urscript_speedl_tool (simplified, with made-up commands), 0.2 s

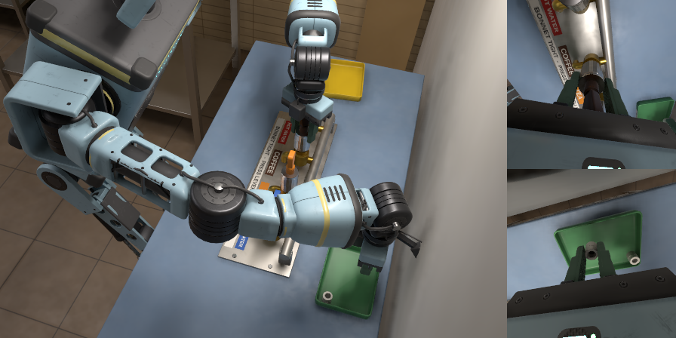R 245 965 532, 0 100 0, -32 0 -95, 19. L 123 889 843, -1 100 0, 73 0 -68, 39. Base. Camera 1033, 0 77 63, 100 0 0

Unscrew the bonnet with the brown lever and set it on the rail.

right: speedl(in_tool([0.000, 0.000, 0.000, 0.00, 0.00, 0.00]), a=5)
right: rq_move(233)
left: speedl(in_tool([-0.001, -0.001, -0.080, 0.00, 0.00, 0.00]), a=5)
left: rq_move(187)
set_base([0.000, 0.000, 0.00])
